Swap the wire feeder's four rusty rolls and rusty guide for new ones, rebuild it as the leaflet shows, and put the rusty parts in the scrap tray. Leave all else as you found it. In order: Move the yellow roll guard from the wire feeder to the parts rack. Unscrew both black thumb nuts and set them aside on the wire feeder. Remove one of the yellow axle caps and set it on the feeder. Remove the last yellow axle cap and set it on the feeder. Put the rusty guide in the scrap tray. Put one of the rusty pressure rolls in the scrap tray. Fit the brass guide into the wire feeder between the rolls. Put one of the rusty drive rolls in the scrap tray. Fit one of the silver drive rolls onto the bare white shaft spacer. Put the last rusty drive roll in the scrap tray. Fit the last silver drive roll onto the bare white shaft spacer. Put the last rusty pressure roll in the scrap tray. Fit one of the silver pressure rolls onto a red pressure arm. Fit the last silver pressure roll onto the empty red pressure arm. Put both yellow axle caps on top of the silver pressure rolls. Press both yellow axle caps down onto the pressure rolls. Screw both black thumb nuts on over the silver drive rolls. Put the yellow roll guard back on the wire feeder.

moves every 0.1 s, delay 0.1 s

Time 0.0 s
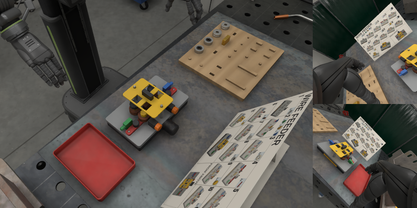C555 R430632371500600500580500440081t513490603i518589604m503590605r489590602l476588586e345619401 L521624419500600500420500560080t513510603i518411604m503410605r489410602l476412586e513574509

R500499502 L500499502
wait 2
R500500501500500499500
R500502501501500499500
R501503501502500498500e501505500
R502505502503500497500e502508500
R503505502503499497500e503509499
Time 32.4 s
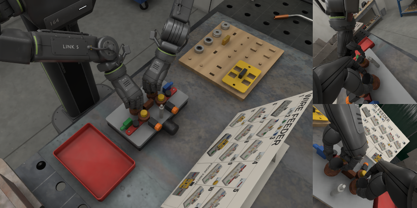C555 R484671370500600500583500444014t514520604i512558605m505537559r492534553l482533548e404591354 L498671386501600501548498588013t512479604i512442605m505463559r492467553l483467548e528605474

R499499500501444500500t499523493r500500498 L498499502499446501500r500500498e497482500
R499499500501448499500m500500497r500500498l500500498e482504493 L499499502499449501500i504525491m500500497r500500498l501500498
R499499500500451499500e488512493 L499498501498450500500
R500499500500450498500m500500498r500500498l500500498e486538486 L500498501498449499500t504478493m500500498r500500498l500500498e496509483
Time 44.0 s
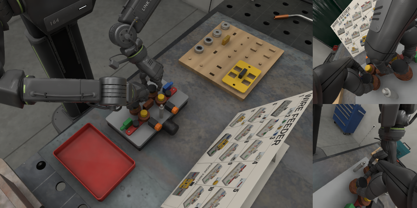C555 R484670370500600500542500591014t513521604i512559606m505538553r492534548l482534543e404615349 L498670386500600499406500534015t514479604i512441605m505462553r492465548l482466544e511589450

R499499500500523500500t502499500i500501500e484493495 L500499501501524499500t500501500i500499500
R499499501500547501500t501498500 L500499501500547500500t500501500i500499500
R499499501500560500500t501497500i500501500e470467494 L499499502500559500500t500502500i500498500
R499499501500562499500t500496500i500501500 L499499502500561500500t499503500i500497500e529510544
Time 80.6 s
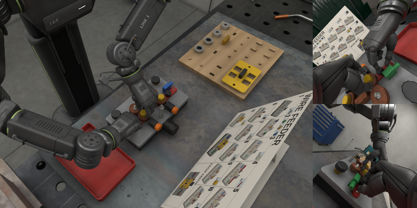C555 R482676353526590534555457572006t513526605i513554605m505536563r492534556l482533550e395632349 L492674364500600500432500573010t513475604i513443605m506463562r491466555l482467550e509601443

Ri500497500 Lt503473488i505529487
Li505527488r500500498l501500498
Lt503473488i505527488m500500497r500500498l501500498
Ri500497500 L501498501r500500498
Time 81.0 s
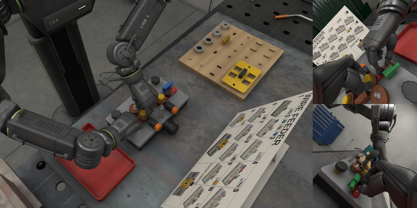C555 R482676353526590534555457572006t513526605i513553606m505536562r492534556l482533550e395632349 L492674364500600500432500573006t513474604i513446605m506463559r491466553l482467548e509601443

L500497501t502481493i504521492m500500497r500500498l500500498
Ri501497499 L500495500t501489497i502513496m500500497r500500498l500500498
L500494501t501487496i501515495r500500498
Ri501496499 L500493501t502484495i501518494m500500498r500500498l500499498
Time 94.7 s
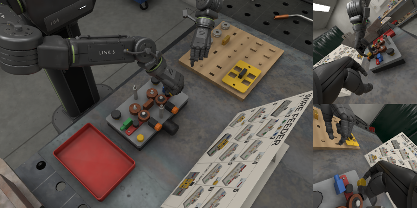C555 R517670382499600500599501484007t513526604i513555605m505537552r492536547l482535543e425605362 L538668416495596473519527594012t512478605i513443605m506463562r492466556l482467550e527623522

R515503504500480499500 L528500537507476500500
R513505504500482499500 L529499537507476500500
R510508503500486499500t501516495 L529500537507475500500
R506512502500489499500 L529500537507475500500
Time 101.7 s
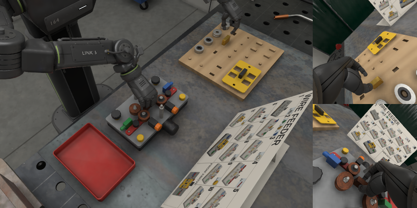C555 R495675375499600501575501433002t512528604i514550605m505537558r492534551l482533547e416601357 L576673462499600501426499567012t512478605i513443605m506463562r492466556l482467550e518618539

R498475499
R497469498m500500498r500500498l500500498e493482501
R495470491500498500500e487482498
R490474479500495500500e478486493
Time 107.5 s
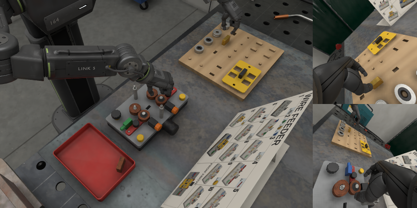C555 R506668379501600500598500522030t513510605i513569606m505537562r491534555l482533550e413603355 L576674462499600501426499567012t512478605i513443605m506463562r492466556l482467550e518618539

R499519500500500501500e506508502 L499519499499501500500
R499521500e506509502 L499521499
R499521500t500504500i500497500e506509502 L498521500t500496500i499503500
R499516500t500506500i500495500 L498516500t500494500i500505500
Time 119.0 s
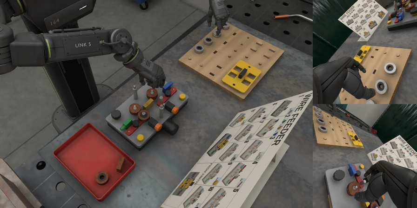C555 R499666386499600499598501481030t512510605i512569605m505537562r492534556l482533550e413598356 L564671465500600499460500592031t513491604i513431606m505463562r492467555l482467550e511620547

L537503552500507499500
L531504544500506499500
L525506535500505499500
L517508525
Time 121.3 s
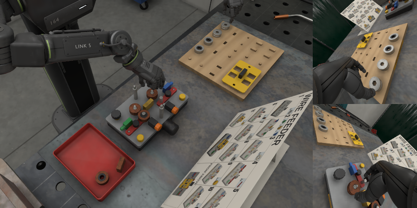C555 R498667386499600499598500481030t512510605i512569605m505537562r492534556l482533550e413598356 L580676486500600500469500595031t513491604i513431606m505463562r492467555l482467550e512619546

R498518501 L498518501
R498521501 L498521501
R498520501t500503500i500497500 L498521501t500497500i500502500
R498517500t500505500i500495500 L499516500t500495500i500504500
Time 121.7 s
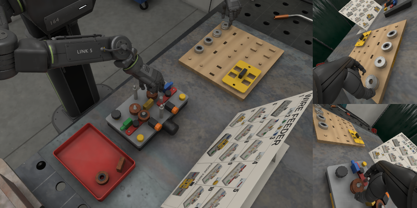C555 R498673386500600500598500481030t512510605i512569605m505537562r492534556l482533550e413602355 L580682486500600500469500595031t513491604i513431606m505463562r492467555l482467550e513619545

R498512500i500495500 L498512500t500495500i500505500
R499507500t500505500i500495500 Lt500496500i500505500
Rt500504500i500499500 Lt500496500i500506500
Rt501500500 Lt500496500i500506500
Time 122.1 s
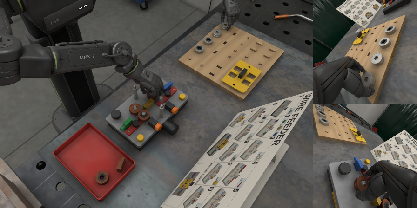C555 R498677386500600500598500481023t512515605i512564605m505537562r492534556l482533550e414605355 L580686486500600500469500595023t513486604i513436606m505464562r492467555l482467550e514619545

R498500500t501506499i501493499r500500499 Lt500498500i500503499
Rt501513497i502485497m500500497r500500497l500500498 Lt501493499i501509498m500500499r500500499l500500499
Rt501518496i502481496l501500498 Lt501486497i501514496m500500497r500500497l500500498
Rt500512498i501488498 Lt501484496i501516496l501500498
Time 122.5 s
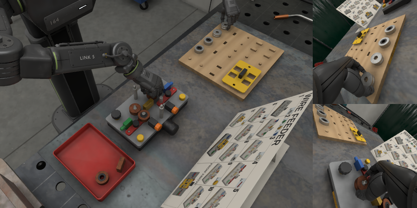C555 R498677386500600500598500481021t513516604i513563605m505537561r492534554l482533549e414605355 L579686486500600500469500595021t513485605i513438605m505463562r492467555l482467549e514619545

Rt500506499i500493499m500500497r500500498l501501498 Lt501483496i502517496m500500497l501500498
R499498500i501493499r500500498 L499497500i502517496m500500497r500500498l501499498
R499493500m500500497r500500498l500500498 L499493500t501483496r500500498l500500498
R498488500m500500497r500500498l500500498 L499487500i502518496m500500497r500500498l500500498
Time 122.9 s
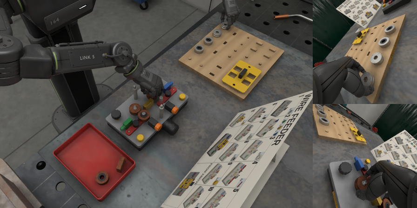C555 R498677386500600500598500481021t512516604i513563605m505537557r492534551l483534546e414605355 L580686486500600500469500595020t513484604i513438605m505463557r492467552l483466547e514619545

R498482500e497486501 L498481500r500500498l500500498
R498478500t501507499m500500498r500500498l500501498 L497479498500501500500m500500498r500500498
R498475500t501508499i501492499m500501499r500501498 L493480493500502500500m500500498r500499498l500499498
R498473499t501510498i501490498m500501499 L487483485500505500500
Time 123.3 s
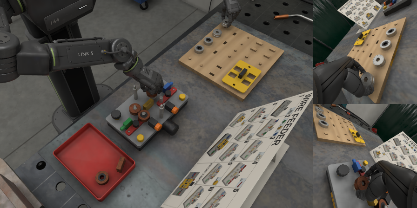C555 R498672386500600500598500481022t513516604i513563605m505537554r492534549l482534544e413600355 L579681486500600500469500595020t513484604i513439605m505463555r492467549l482466544e513619546

R496474495500499500500t501512498i501488498m500501499l500501499 L478486474500508500500
R491477488t501514497i501486497r499501499 L469487463500511500500t500482496m500499499r500499499l500499499
R482485476t501515497i501485497e476491492 L462489453500514500500
R474493463500499500500t501517496i501483496e466497487 L457489448499516500500
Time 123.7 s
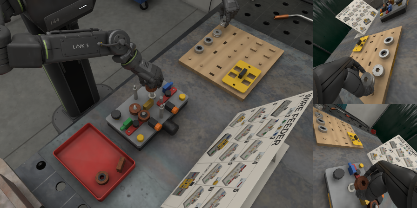C555 R497664384500600500598500481021t513516604i513562605m505538553r492535548l482535543e408596354 L573677478500600500478500598020t512484604i513439605m505463553r492465548l482465543e513618546

R467502452500498500500i502483496r500501499e457502484 L455490445499517500500
R463506445e452506484 L454489444499517500500r499499499
R460510442500498500500e451509486 L454490444500517500500
R460511441500498500500e453510489 L454489444500517500500
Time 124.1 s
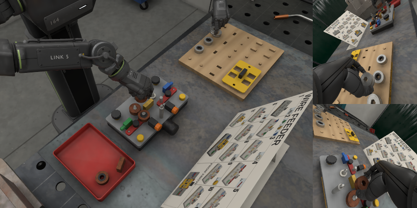C555 R487665369500600500599500483021t513517604i513562605m505538553r492536547l482535543e393597349 L559674460500600500496500600020t512484604i513439605m505462553r492465547l482465543e517617541

R460512441500497501500 L454490444500517500500
R460514441 L455490444499516500500
R460517442500498500500 L455490444499516501500
R462522445500498500500 L454490444499517501500e521487456
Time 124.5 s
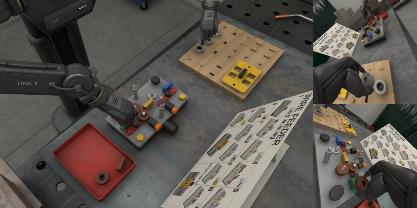C555 R474669350500600501599500486021t513517604i513562605m505538553r492536547l482535543e378602347 L544671442501600500515500599020t512484604i513439605m505462553r491464547l482465543e523613531

R466525451499498500500 L454489444499517501500e520484451
R471528459 L454490445499517500500
R478530469499499500500 L455490445500517500500
R485530479e497514499 L456490445500516500500
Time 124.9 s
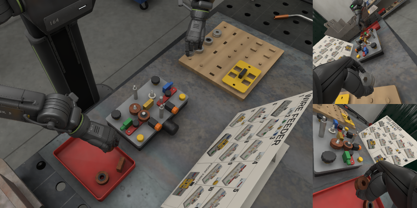C555 R463677334500600500599500488021t513517604i513562605m505538553r492536547l482535543e370609346 L529668424500600500533500594020t512484604i513439605m505462553r491464547l482465543e529608515

R491528489 L455490445499516500500
R496523496 L455490445499516500500e506492438
R498516499 L456490446499517500500e502494437
R499511501t501510498i501490498 L457490448499516500500t502482496e498495437
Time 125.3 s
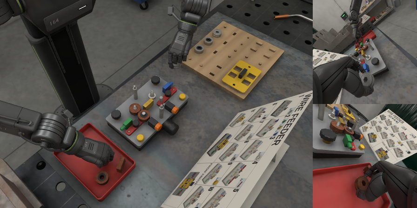C555 R460687330500600500599500488021t513517604i513562605m505538553r492536547l482535543e371612346 L515665406500600500550500587020t512484604i513439605m505462553r491464547l482465543e531605495

R499508501t500502500i500498500 L461492452499515500500e494497440
R499506501t500499500i500501500 L466494458499513500500
Rt500499500i500501500 L472499466499510500500
Rt500498500i500502500 L479503476499507500500
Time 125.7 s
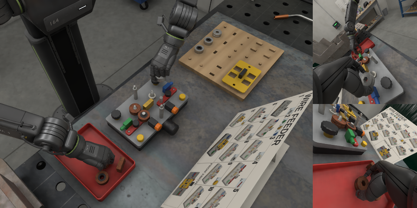C555 R460690329500600500599500488024t512515604i513564605m505538553r492536547l482535543e371613346 L502663391500600500564499577020t512484604i513439605m505462553r491464547l482465543e529605478

Rt500498500i500502500 L488506486499504500500
Rt500496500i500504500 L494506494
Ri500502500m500499502r500500501l500500501 L498504499
R500499502m500499505r500499504l500498502
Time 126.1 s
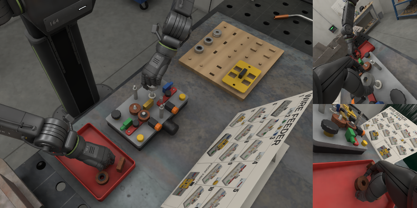C555 R460690329500600500599500488028t512512604i513567605m505538553r492536547l482535543e371613346 L498665385500600500567500574020t512484604i513439605m505462553r491464547l482465543e528607473

Rm500500505r500497504l501498505
Ri500501500m500500505r500498505l500499502
Rm500500504r500500503l500500501
Rm500499504r500500503l500500501
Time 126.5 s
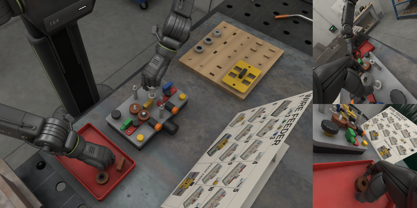C555 R460690329500600500599500488029t512510604i513568605m505537559r492534552l482533546e371613346 L498666385500600500567500574020t512484604i513439605m505462553r491464547l482465543e528607473

hold
Rm500500501r500500502
Rl500500501
Rr500500501l500500501 Lt503482496
Rl500500501
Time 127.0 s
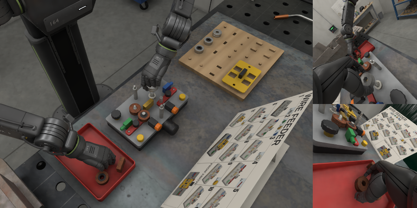C555 R460690329500600500599500488029t512510604i513568605m505537562r492534555l482533548e371613346 L498666385500600500567500574020t512484604i513439605m505462553r491464547l482465543e528607473

Rl500500501
Rl500500501
R500499502 L500500502
R501499503
Rl501500501 L501500503
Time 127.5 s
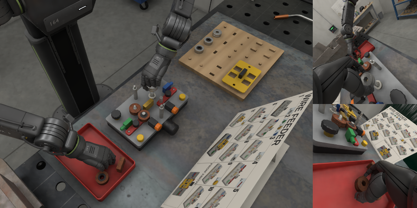C555 R460690330500600500599500488029t512510604i513568605m505537562r492534555l482533549e371613346 L498666386500600500567500574020t513484604i513439605m505462553r491464547l482465543e528607473

hold
L500499502
hold
hold
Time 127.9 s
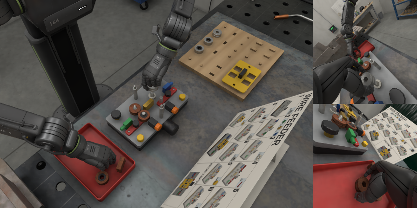C555 R460690330500600500599500488029t512510604i513568605m505537562r492534555l482533550e372613346 L498666386500600500567500574020t513484604i513439605m505462553r491464547l482465543e528607473

L499503501500502500500
L498508502
L498511502500503500500
L498511502
L499510501
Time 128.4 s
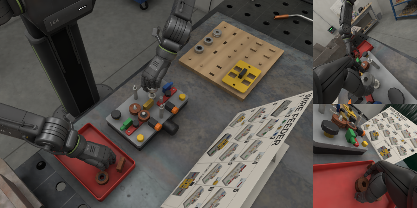C555 R460690330500600500599500488029t512510604i513568605m505537562r492534555l482533550e372613346 L498669386500600500569500572020t513484604i513439605m505462553r491464547l482465543e528609473

L499510501
L499510501
L499510502t500482496e500505498
L500509502e499502496
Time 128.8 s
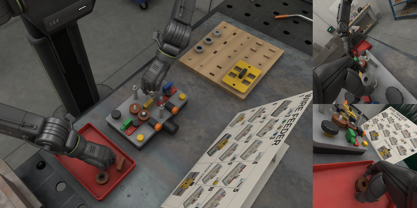C555 R460690330500600500599500488029t512510604i513568605m505537562r492534555l482533550e372613346 L498673386500600500570500572020t513484604i513439605m505462553r491464547l482465543e528611472

L500507501e499501496
L500505501e499502497
hold
hold
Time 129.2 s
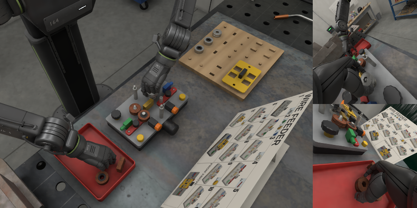C555 R460690330500600500599500488029t512510604i513568605m505537562r492534555l482533550e372613346 L498675386500600500570500572020t512483604i513438605m505462553r491464547l482465543e528611472

hold
hold
L500501501
L500503501
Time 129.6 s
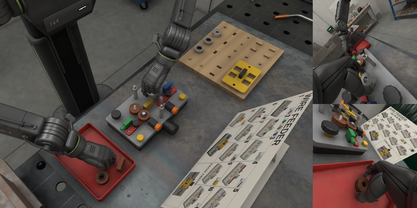C555 R460690330500600500599500488029t512510604i513568605m505537562r492534555l482533550e372613346 L498675386500600500570500572020t512483604i513438605m505462553r491464547l482465543e528611472

L500505502
L500505501t501487497i501514497
L500505501t500495499i500505499
L500504501t500501500i500499500
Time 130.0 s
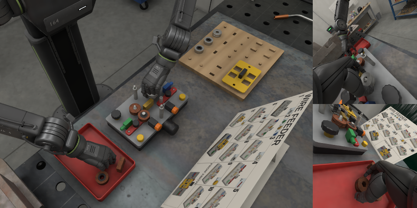C555 R460690330500600500599500488029t512510604i513568605m505537562r492534555l482533550e372613346 L498677386500600500570500572021t513484604i512438605m505462553r491464547l482465543e528612471

Lt499501500
Lt499502500i500498500
Lt499502500i500498500
Lt499505500i500495500m500500501r500501501l500501501
Lt500503500i500496500m500501505r500502503
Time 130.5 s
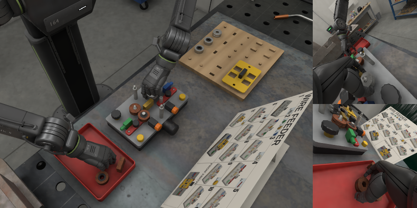C555 R460690330500600500599500488029t512510604i513568605m505537562r492534555l482533550e372613346 L498677386500600500570500572025t512487604i512435605m505462553r491464547l482465543e528613471

Li500498500m500500505r500501505l500502504
R499496501 L499497502m500500505
R499492501 L499492502m500500505r500500502l501501505
R500484502500499500500 L500485502r500500502
